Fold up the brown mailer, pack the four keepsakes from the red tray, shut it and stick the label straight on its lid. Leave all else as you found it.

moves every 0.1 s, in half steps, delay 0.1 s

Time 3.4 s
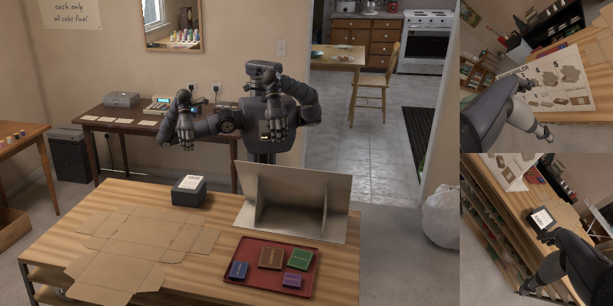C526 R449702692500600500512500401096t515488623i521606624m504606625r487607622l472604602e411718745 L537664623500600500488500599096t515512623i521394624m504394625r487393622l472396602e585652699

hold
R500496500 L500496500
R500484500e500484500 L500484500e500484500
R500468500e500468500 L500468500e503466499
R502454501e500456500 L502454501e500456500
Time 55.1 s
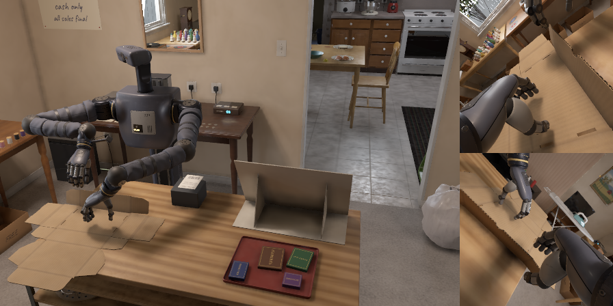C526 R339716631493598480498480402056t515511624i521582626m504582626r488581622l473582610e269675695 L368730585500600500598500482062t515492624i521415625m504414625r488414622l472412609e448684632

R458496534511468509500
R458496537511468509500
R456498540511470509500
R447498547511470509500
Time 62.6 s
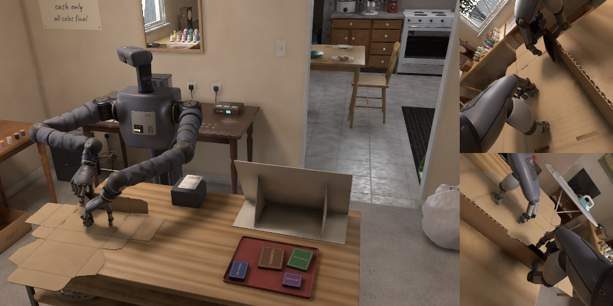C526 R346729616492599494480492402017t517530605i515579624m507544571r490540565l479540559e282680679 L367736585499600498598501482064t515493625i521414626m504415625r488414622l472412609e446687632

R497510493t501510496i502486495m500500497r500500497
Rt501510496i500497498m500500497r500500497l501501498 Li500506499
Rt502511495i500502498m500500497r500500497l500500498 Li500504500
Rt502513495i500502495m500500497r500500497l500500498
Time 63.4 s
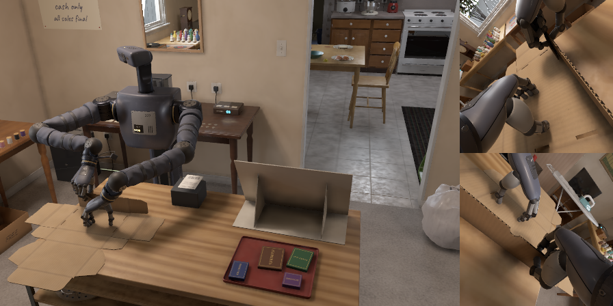C526 R346729616492599494480493402000t518540604i518561611m506547564r490540558l478540553e282680679 L368736585499600498598501482061t515492624i521418625m505413625r488414622l472412609e447687632

Rt501510497i500495495r500501499 Lt507487500i500498500
Rt501508498i501495496m500498499r500502499
Rt501507498i501495496m500498501r500502500l500500501 Li500497501
Rt501506499m500498502r500500502l501499502 Lt507487501m499500502
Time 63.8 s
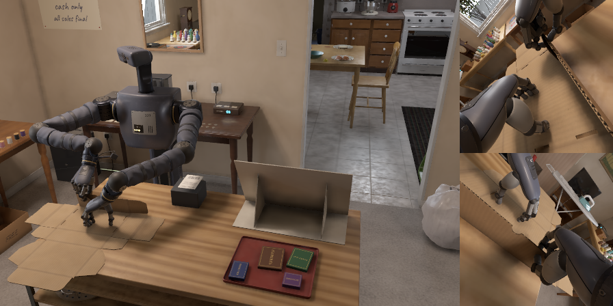C526 R346729616492599494480493402000t517544606i517566611m506546563r490542556l478541551e282680679 L368736585499600498598501482061t515492624i521417625m504413625r488414622l472412609e447687632

R495512489t501504499i501497498m500499501 Li500496501
R492512480t500501500i500499500m500501500r500500499l500500499 Lm499501501
R489510476t500499499i500501500m500501499 Li500495500
R492506480t500498499i500502500 Lt507488500
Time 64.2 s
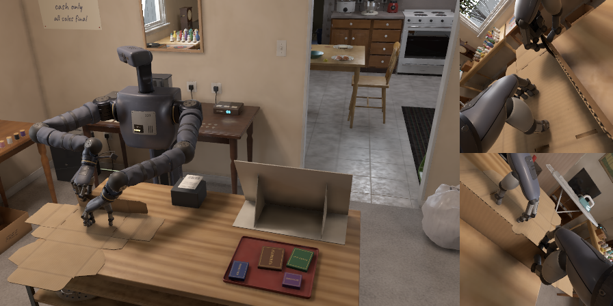C526 R346729615492599494480492402000t517544607i517567611m506546564r490542558l479541552e282680679 L368736585499600498598501482061t515491625i520417626m504413626r488414622l472412609e447687632

R491500484t500498499i500504500 Li501494500
R492486487t500496499i499505499m500500501r500499501l500500501 Lm500502500
R493470488t499482498i499510498m500499505r500499502l501499503 Lt507489499i501493499
R495452489t499480499i499506498m500498507r500499506l500499503 Li501492499
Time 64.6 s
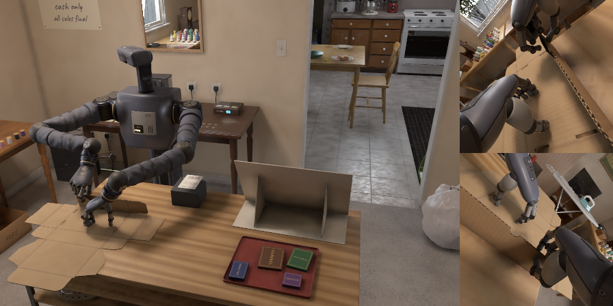C526 R346727614492599494481493402005t517538607i517571610m506546564r490542557l478541551e282680679 L368736585499600498598501481061t515491625i520417626m504413626r488414622l472412609e447687632

R489448483502496501500t500482499i500500498m500498507l501499505e497464501 Lm500503500
R466470461499484504500t500492500m500499505 Li501494500
R446496440497474508500t500501500i500497499m500500503r500500502l501499504
R441510441498468511500t500504500m500500502r500500502l500500502 Lm500503501
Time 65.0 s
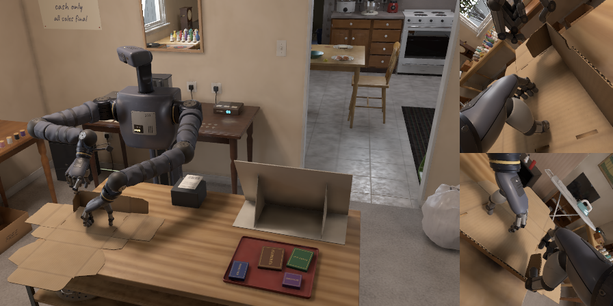C526 R343717610490599493485492401027t517517606i516574608m506544572r490541562l479540557e281674680 L368736585499600498598500481064t515492624i521413625m504413625r488414622l472412609e446687632

R447514453498468511500i500499500l500500502 Li501497500
R454516464496466509500r499500502 Lm499504501
R456516468496466509500 Li500498500
R457518471495466511500
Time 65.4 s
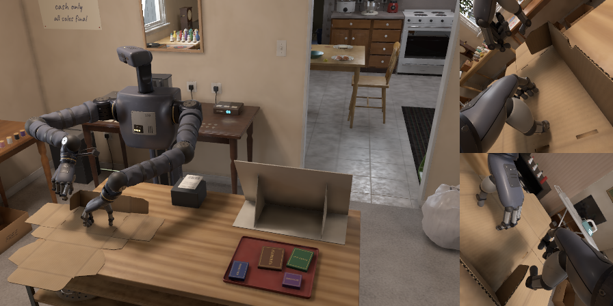C526 R332719601485598488510490401022t516521606i517573608m506544574r490541565l479539559e276675685 L367736585499600498598500481064t515492624i521413625m504413625r488414622l472412609e446687632

R458520472495466511500e483498522
R458522472498466511500 Lt506488501i500498501
R458524469498468511500
R457532464496468509500 Li500499501
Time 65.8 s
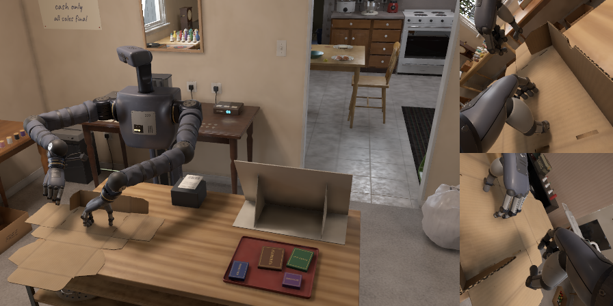C526 R323721596480596481535489407022t516521606i517573608m506544574r490541565l479539560e273675689 L367736585499600498598500481064t515492624i521413625m504414625r488414622l472412609e446687632

R452536456496466509500 Lm500504501
R447542446498466511500
R446550437498468511500
R444554429496472509500 Lt507487500i501498500
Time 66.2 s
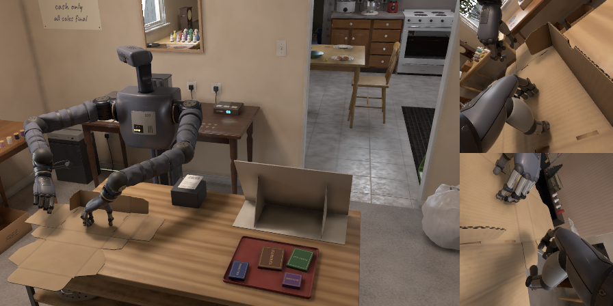C526 R313727588479594473557490419022t516521606i517573608m506544574r490541565l479539560e273677689 L367736585499600498598501481063t515493625i521414626m504415626r488414622l472412609e446687632

R451548433496478507500 Li501498499
R470530458 Lm500503500
R489514483 Lt506486499
hold
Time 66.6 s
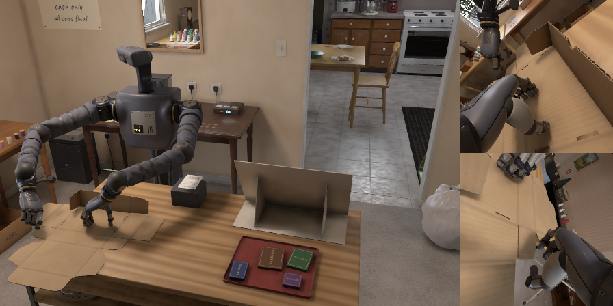C526 R304736577479592468569491429022t516521606i517573608m506544574r490541565l479539560e278683684 L367736585499600498598500481064t515493625i522413625m504415625r488414622l472412609e446687632

Lm500502501
Li500500501
hold
Lt506485499i499501500
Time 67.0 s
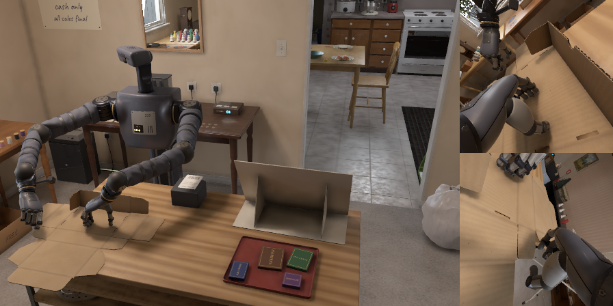C526 R304736577479592468570491429022t516521606i517573608m506544574r490541565l479539560e278683684 L367736585499600498598500481064t515493624i522413625m504414625r488414622l472412609e446687632

R497508493502500501500 Lt506485500
Li499502500
hold
hold
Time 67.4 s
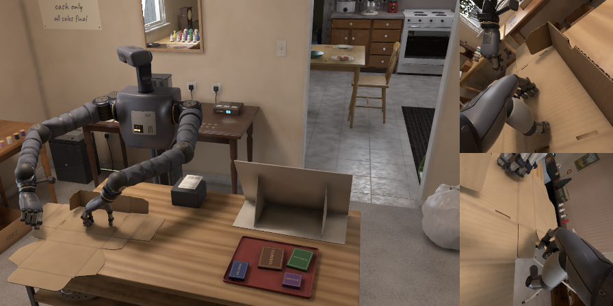C526 R304736577478592468570492429022t516521606i517573608m506544574r490541565l479539560e278683683 L367736585499600498598500481064t515493624i521413625m504415625r488414622l472412609e446687632

Ri503494503 Li499503501
Ri503493501 Lt506484500
Ri503490496 Lm500502501
Ri503490495 Li499503500
Ri502490495 Li500504500
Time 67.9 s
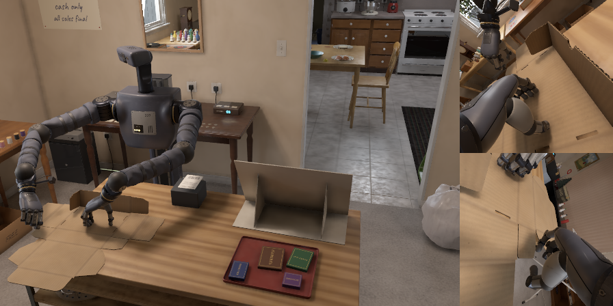C526 R304736577478592468570492429017t516521606i520563606m506544574r490541565l479539560e278683683 L367736585499600498598501481064t515493624i521413626m504414625r488414622l472412609e446687632

Ri501491494
Ri500491493 Lm500502501
Ri499492493
Ri499493493 Li499505499
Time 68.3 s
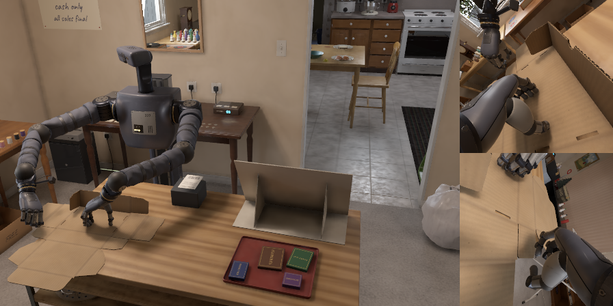C526 R304736577478592468570492429011t516521607i522551598m506544574r490541565l479539560e278683683 L367736585499600498598501481064t515493624i521413626m504415625r488414622l472412609e446687632

Ri499493492
Ri499494492
Ri499495492 Li500501500
Ri499495492
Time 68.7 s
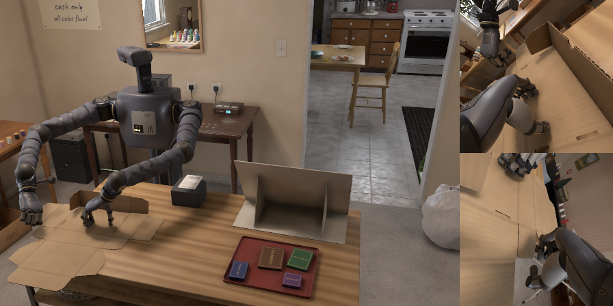C526 R304736577478592468570492429007t516521607i520542588m506544574r490541565l479539560e278683683 L367736585499600498598500481062t515493624i520417625m504415625r488414622l472412609e446687632

R496514495i500496492 Lt506483500i501500501
R496522495i500497492 Li501499501
R502532494i500497492 Lm500501502
R511534491i500498492 Lt506484499i501498500
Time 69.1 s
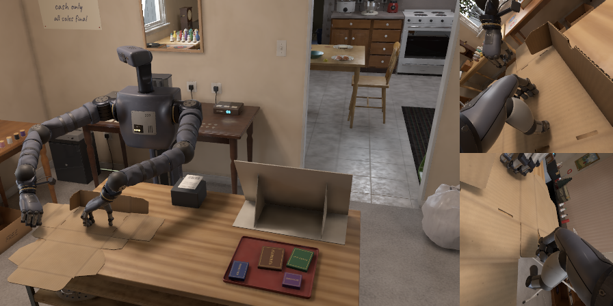C526 R304738577478592468570492429004t516521607i520537577m506544574r490541565l479539560e278684684 L367736585499600498598500482061t515492625i520417625m504414625r488414622l472412609e446687632

R518526488i500500494 Lm500502501
R518514488i500501495e508498491 Li501497500
R517508489i500502496e507490490
R514504490i500502497
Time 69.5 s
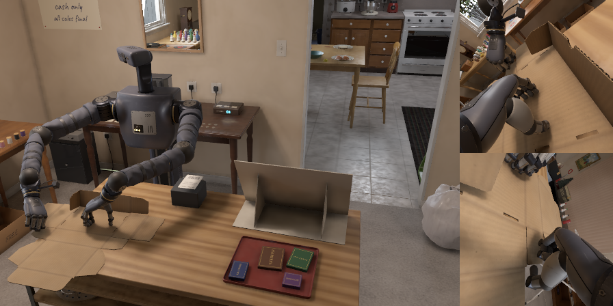C526 R308741576478592468570492429004t516521607i520537569m506544574r490541565l479539560e280685682 L367736585499600498598500482062t515492624i521416625m504414625r488414622l472412609e447687632

R508500491499498497500i500503497
R506494492496496495500 Li500497501
R504488493491494489500i500503497 Li500496501
R503482495483490482500i501502498
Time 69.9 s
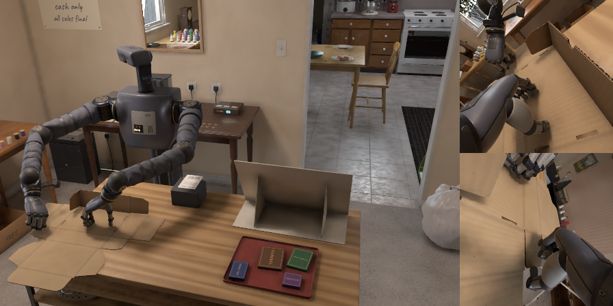C526 R309740576480592466571489430007t515520607i520540565m506544574r490541565l479539560e280685682 L367736585499600498598501482061t515492624i521416626m504414625r488414622l472412609e447687632

R505478496477486477500 Lt505485500
R508474496475486476500 Lt505486500i501495500
R512472493475486476500
R517470489475486476500 Lm499503500
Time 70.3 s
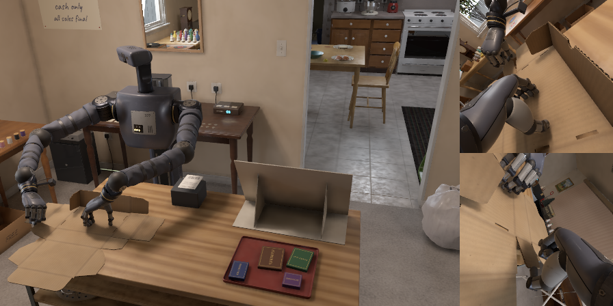C526 R310733576498586450573467440008t515519607i521542564m506544574r490541565l479539560e276691688 L367736585499600498598501482061t516491625i521416626m504414626r488414622l472412609e447687632

R526468483480488479500 Lt505487499i501494499
R537468474486492486500
R552480469499498497500 Lt505487500i501493500
R560492471512504508500e513450463 Lt505487500
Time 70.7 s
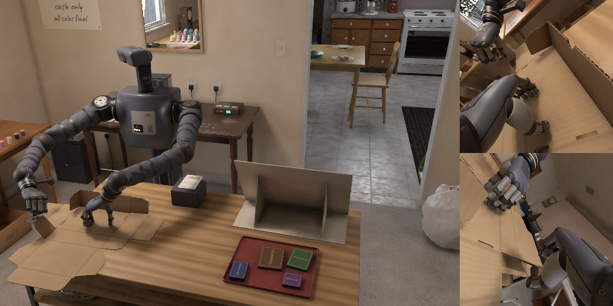C526 R317725574512579439572451451007t516521606i521542564m506544574r490541565l479539560e277697690 L367736585499600498598500482062t515492624i521414625m503414625r488414622l472412609e446687632

R562500472517510514500e516428458 Li500496500m500503501
R561512473518512517500e527430453
R560526475519510518500e540442447 Lt505488500
R554538476521510516500 Li500497500
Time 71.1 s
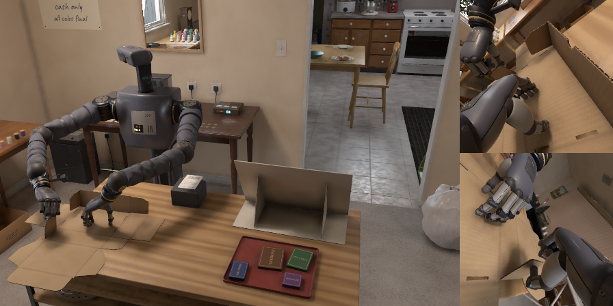C526 R330725569499586449573465441007t516521607i521542564m506544574r490541565l479539560e281685680 L367736585499600498598500482063t515491624i521412625m504414625r488414622l472412609e446687632

R542548477517510514500 Lt505488500i500498500
R531554479514508512500 Li499499500
R520558484511506509500 Lm501503501
R513556487509504508500 Lt505489500
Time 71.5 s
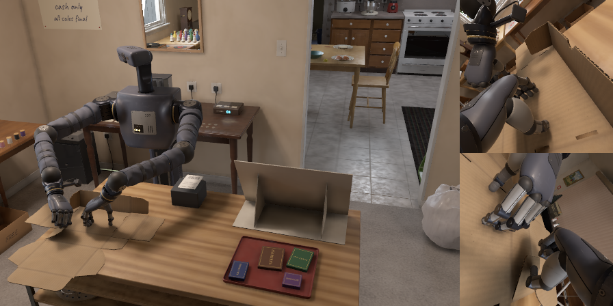C526 R338734567488591459572480434007t516521606i521542564m506544574r490541565l479539560e291680671 L367736585499600498598500481063t515491624i521413625m503414625r488414622l472412609e446687632

R505540489 Li499500500m501503501
R498522492
R496496492
R490466493e489476502 Li500501500
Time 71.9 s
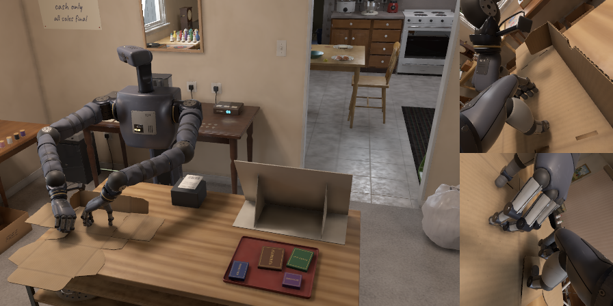C526 R339738566484591462572484432006t515522605i521542564m506544574r490541565l479539560e295682669 L367736585499600498598500482063t515492624i521413625m503415625r488414622l472412609e446687632

R479436496e479462510
R467426502e473458516
R464424507 Li499502500
R460432514
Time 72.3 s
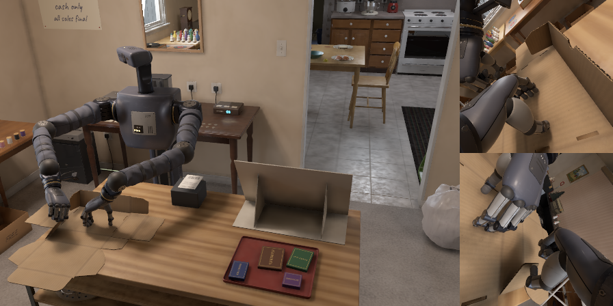C526 R335724568484591462572484432006t516521606i521542564m506544574r490541565l479539560e291675671 L367736585499600498598500482063t515492624i521413625m504415625r488414622l472412609e446687632

R446456527506500499500 Li499502501
R431484543511496498500
R425508551515494496500 Lm501502501
R427518552516492494500e455508547 Lt504488500i500503500
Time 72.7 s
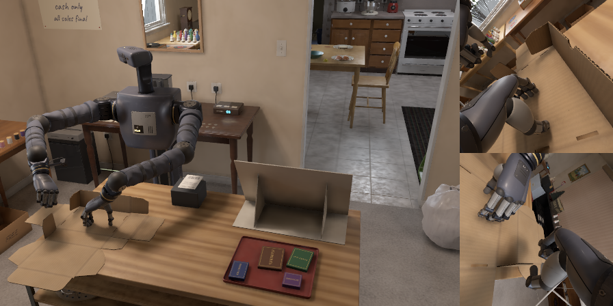C526 R323715576486593465573486433006t516521606i521542564m506544574r490541565l479539560e282671678 L367736585499600498598501482063t515492624i521413626m504415625r488414622l472412609e446687632

R428530553519492496500e460510545
R433538554521490497500e467512543 Lm501501501
R437546554522490496500 Lm500501501
R441548552521492494500 Li500503500
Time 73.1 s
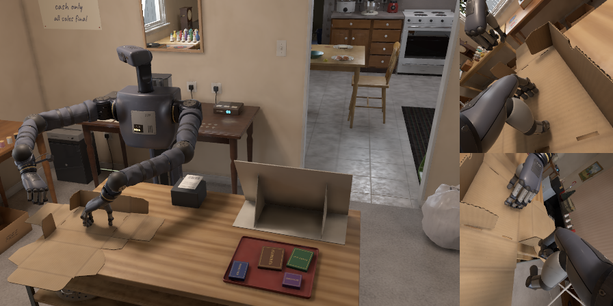C526 R309720590490597477577492436006t516521606i521542564m506544574r490541565l479539560e273673688 L367736585499600498598501482063t515492624i521414625m504415625r488414622l472412609e446687632

R443552553521492494500
R443554553519492496500 Li500504500m500500501
R446558553517492497500
R453558545514494497500
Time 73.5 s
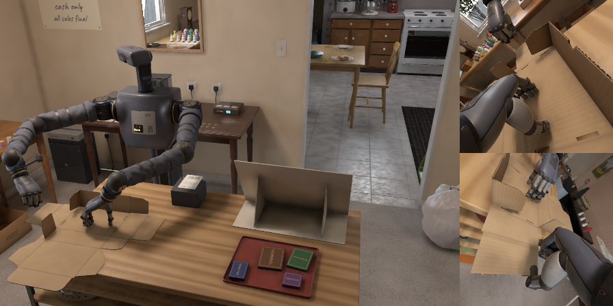C526 R297730603495599489580498440006t516521606i521542564m506544574r490541565l479539560e268677696 L367736585499600498598500482063t515492624i521414625m504415625r488414622l472412609e446687632

R471538526
Lt503488500m500499501
R499506494503500499500
hold
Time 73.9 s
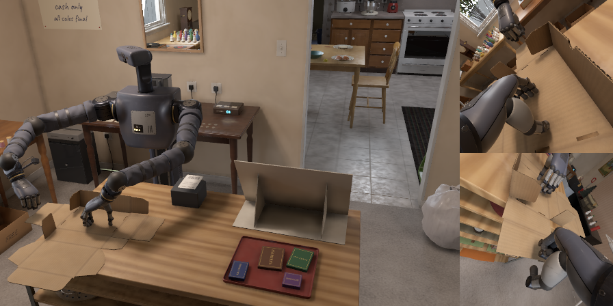C526 R292736609496600493581500442006t516521606i521542564m506544574r490541565l479539560e266680701 L367736585499600498598500482063t515492624i521414625m504415625r488414622l472412609e446687632

Li500505500
R498508492
R498514492 Lt503487501m500498502
R498522492e501498498 Li500505501
R501532491
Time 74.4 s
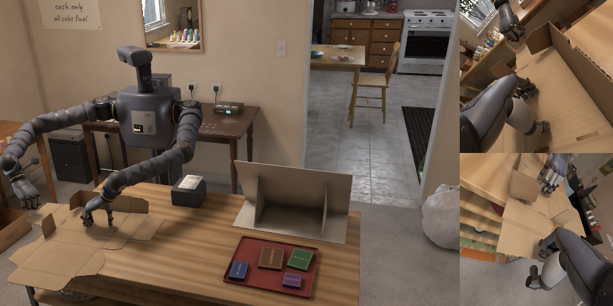C526 R292737609496600494581500442006t516521606i521542564m506544574r490541565l479539560e266681701 L367736585499600498598500482062t515492624i521414625m504415625r488414622l472412609e446687632

R502538489
R503530492
R501514491 Lt503488500m501497501
R504506491
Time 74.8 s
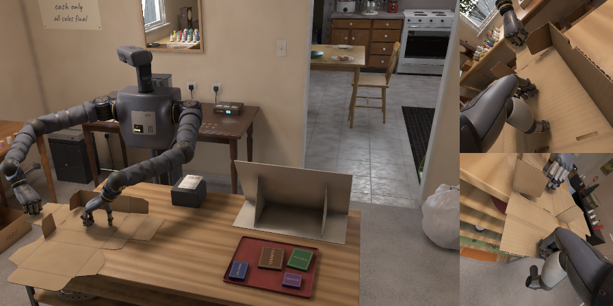C526 R293742609496600494581500442006t516521606i521542564m506544574r490541565l479539560e267682700 L367736585499600498598500482061t515492625i521416626m504415626r488414622l472412609e446687632

R509504489 Lt503489499i501502499
R517504489 Lm500497500
R518504488
R515504488
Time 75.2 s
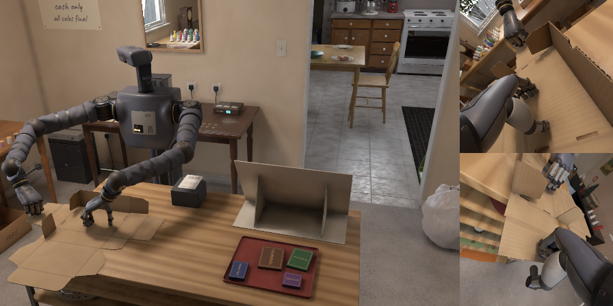C526 R295742608496600494581500442006t516521606i521542564m506544574r490541565l479539560e267682699 L367736585499600498598500482062t515492625i521415625m504415625r488414622l472412609e446687632

R512504489 Lt503490500m500497501
hold
hold
Li500502501
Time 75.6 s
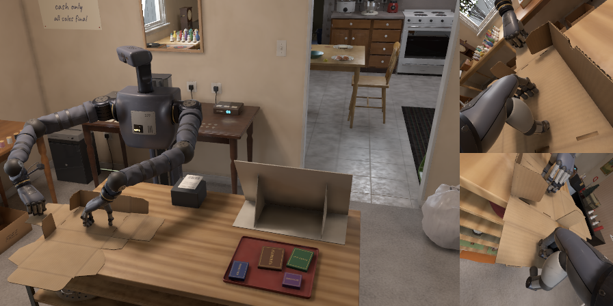C526 R297742608496600494581500442008t516520607i521542564m506544574r490541565l479539560e268682698 L367736585500600498598500482062t515492624i521415625m504415625r488414622l472412609e446687632

hold
hold
R503500492
R503494492 Li500501501
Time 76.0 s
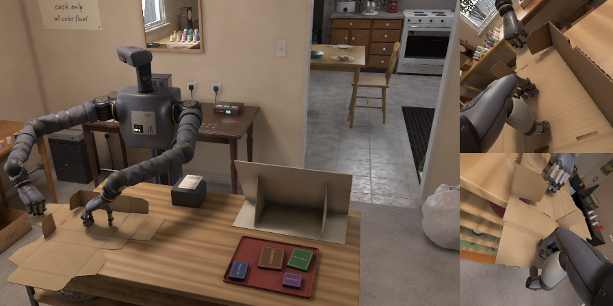C526 R297742608496600494581500442008t516520607i521542564m506544574r490541565l479539560e268682698 L367736585499600498598500482062t515492624i521415625m504415625r488414622l472412609e446687632

R503486492498498496500 Lm500496502
R503482492494498491500 Lt502489501
R506480492492498487500
R507480493491498484500
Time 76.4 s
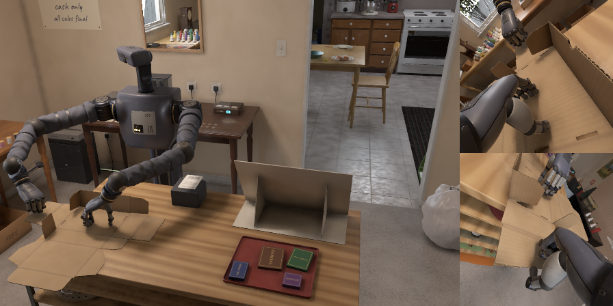C526 R298739608499600492582496442008t516519607i521542564m506544574r490541565l479539560e267682699 L367736585499600499598501482062t515492624i521415626m504414626r488414622l472412609e447687632

R510478492489498483500 Lm500497501
R516478491489500483500 Lt503490500
R519478489493500486500 Li500500499
R523480487495498489500
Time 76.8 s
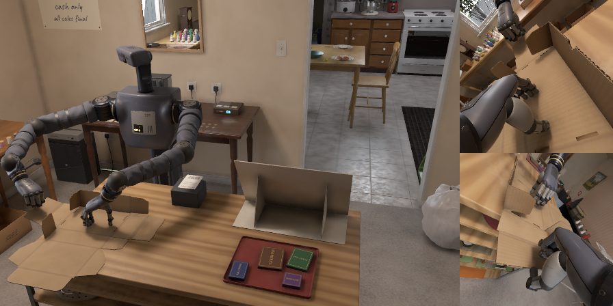C526 R299733607509598483581483444008t515519608i521542564m506544574r490541565l479539560e265683703 L367736585499600498598501482061t515492625i521416626m504415626r488414622l472412609e447687632

R530480484e502490494 Li500499500
R527484484 Lt503490500i500499500m500496501
R504504491505500503500
R472532498507500507500 Li500499500
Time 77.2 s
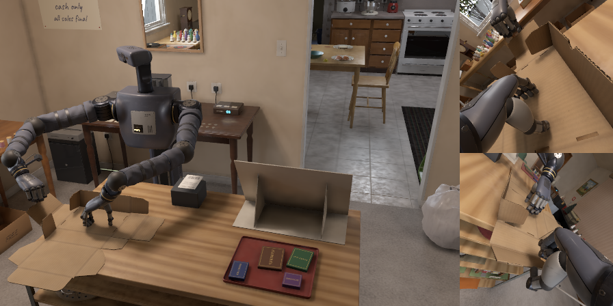C526 R303727606514597481581478445008t515520607i521542564m506544574r490541565l479539560e265681703 L367736585500600498598500482062t515492625i521415625m504415625r488414622l472412609e447687632

R455550503507500507500
R452556504505502503500 Lt503492500
R468538501503502502500
R486518496
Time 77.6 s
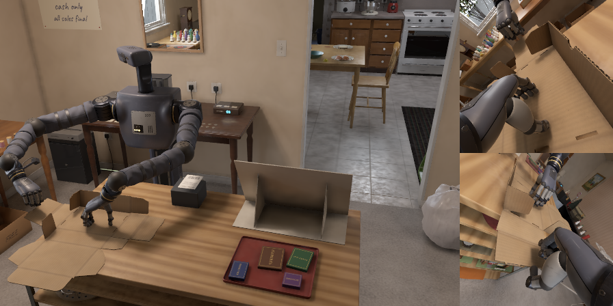C526 R296734608509598484581483444007t516521607i521542564m506544574r490541565l479539560e265683703 L367736585500600498598500482062t515491625i521415625m504414625r488414622l472412609e447687632

Lt503492500i501499501
Lt503493500
R498510492
R499524494 Lm500498501
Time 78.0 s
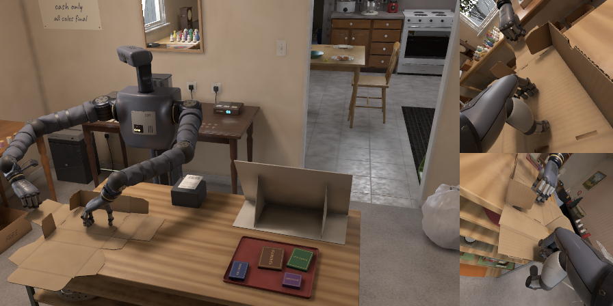C526 R295736608509598485581484444007t516521607i521542564m506544574r490541565l479539560e265684703 L367736585499600498598501482062t515491624i521414626m504414625r488414622l472412609e447687632

R502536494500500500500
R516522487492504502500
R532494481484506502500e493490510
R536458483478502500500 Lt502493500i500499500m499498501
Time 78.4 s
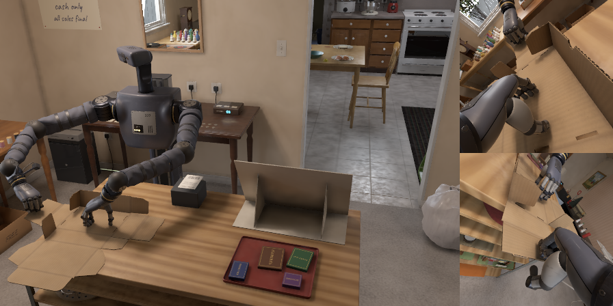C526 R296740608508598482581483443007t516521607i521542564m506544574r490541565l479539560e265686704 L367736585499600499598501482062t515492624i521415626m504414625r488414622l472412609e447687632

R531436487478500497500
R528436490482498495500
R531448487487498494500
R532458485491498496500 Lt503493501i501498500
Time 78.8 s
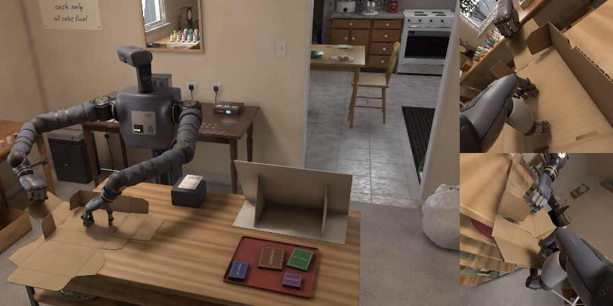C526 R304727605509594467580474446007t516521607i521542564m506544574r490541565l479539560e263682708 L367736585499600499598501482062t515492624i521415626m504414625r488414622l472412609e447687632

R533462483493498496500
R537468481495498497500
R540474479498498496500 Lm500498501
R546476478e509484475
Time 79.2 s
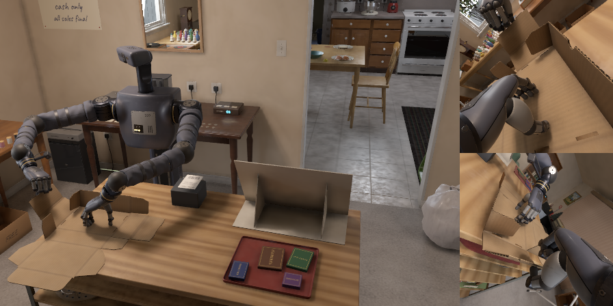C526 R311718603512592462580468449007t516521607i521542564m506544574r490541565l479539560e263680707 L367736585499600498598501482062t515492624i521415625m504415625r488414622l472412609e447687632

R549478477499500497500e509478475 Li501497500
R553484478500500500500e513480470
R556492477
R557494476502500501500
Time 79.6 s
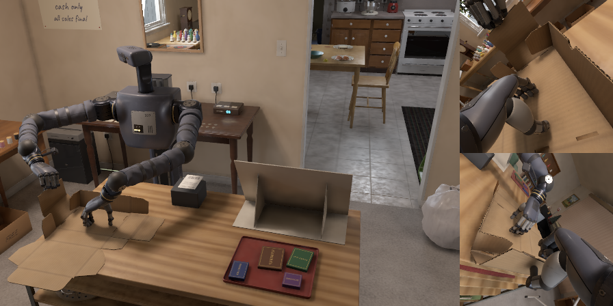C526 R322712600513591461580467450007t516521607i521542564m506544574r490541565l479539560e266677701 L367736585499600498598500482062t515492624i521415625m504414625r488414622l472412609e446687632

R554498476503502502500 Li501497500
R554510476
R553518475503502502500
R551524474503502502500 Li501497500
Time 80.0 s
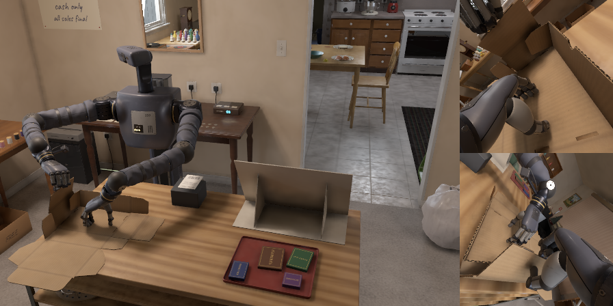C526 R334709597511592462580469449008t516520607i521542564m506544574r490541565l479539560e270674694 L367736585499600498598500482062t515492624i521415625m504414625r488414622l472412609e446687632

R547516473503500502500e526486465 L503548499e502520504
R524480482 L504528498
R501442491 L504504498
R491424496 L504482498
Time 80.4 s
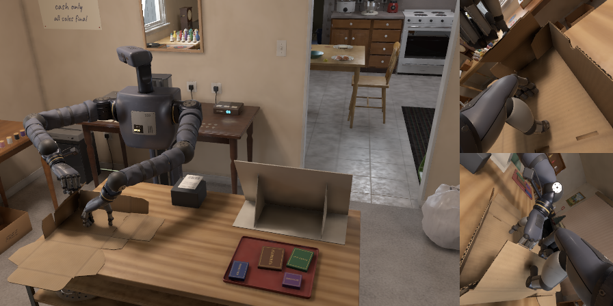C526 R343710594509593464581472448007t516521606i521542564m506544574r490541565l479539560e274671687 L367736585500600499598500482062t515491625i521414625m504414625r488414622l472412609e447687632

R494430501503502499500 L505460503500498500500t501498500i499501500
R501480506509512501500 L525450524497488501500t498504499i499502500m500501499
R507534507514520500500e505482496 L549456545496480499500t498506499m500502499
R510560507519526501500 L563466554496472499500
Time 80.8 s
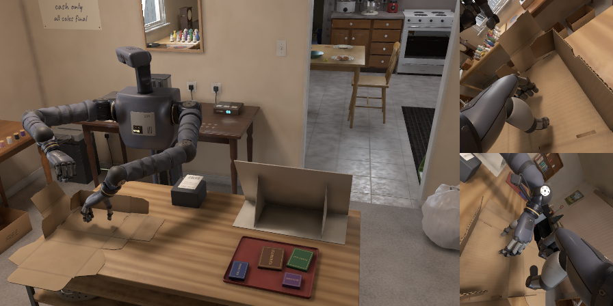C526 R342698594508594466579473444007t516521606i521542564m506544574r490541565l479539560e274665688 L369729587500600499599499485059t517487625i521413625m504413626r488414622l472412609e452684632

R510558507519528501500 L559472552494468501500
R506554506520528499500 L556476549494468501500e600472526
R505550503520528499500 L553474547494468501500
R508550503522528500500 L553476543494466501500
